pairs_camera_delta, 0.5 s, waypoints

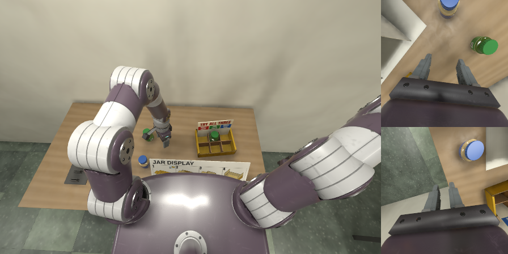R 419 217 741, 0 51 86, -98 -16 9, 24. L -147 70 849, -11 56 82, -54 -73 43, 62. Base. Camera 909, 0 -51 -86

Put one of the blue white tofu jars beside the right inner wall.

R: position x=+0 y=+0 z=+0 rotation rx=+0.0 ry=+0.1 rz=+0.0 | L: position x=-76 y=+31 z=-11 rotation rx=-0.1 ry=-17.2 rz=-29.2 | base forward=+0 left=+0 turn_left=+0.0
